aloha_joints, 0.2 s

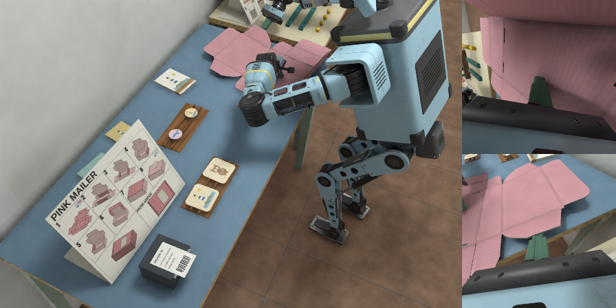R joints 95 29 -78 43 -46 65 -93, 669 -169 842, 11 82 -56, 99 -10 6, 0. L joints 88 40 -83 110 -98 50 -117, 435 30 815, 0 -64 -77, -1 77 -64, 0. Torso joints 406. Base. Camera -253 1346 2041, 38 -52 -77, -81 -59 0
[1.528, 0.690, -1.449, 1.917, -1.706, 0.869, -2.036, 0.00, 1.664, 0.500, -1.365, 0.758, -0.799, 1.127, -1.618, 0.00, 0.406, 0.000, 0.000, 0.000]

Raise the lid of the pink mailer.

[1.519, 0.677, -1.463, 1.894, -1.721, 0.869, -2.040, 0.00, 1.646, 0.478, -1.312, 0.706, -0.738, 1.192, -1.660, 0.00, 0.405, 0.000, 0.000, 0.000]
